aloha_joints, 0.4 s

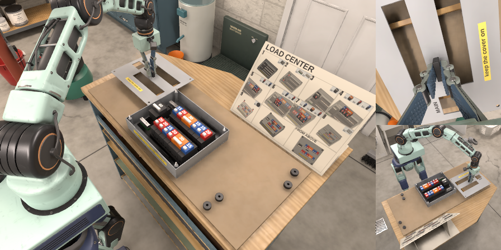R joints -42 65 -14 55 14 62 119, 565 383 77, -1 -1 -100, -100 0 1, 12. Torso joints 425. Base. Camera 80 -432 774, 43 50 -75, 75 -66 -1
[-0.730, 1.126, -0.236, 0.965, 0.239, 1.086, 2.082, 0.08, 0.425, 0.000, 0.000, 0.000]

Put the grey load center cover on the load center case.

[-0.717, 0.894, -0.253, 1.212, 0.221, 1.071, 2.018, 0.00, 0.425, 0.000, 0.000, 0.000]
